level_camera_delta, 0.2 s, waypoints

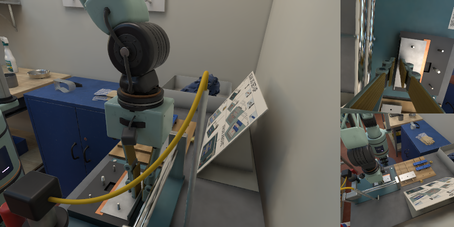R -51 390 362, -1 100 0, -96 -1 28, 15. Camera 439, 2 44 90, 100 -5 0

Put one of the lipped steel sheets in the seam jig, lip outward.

R500499500500500500503
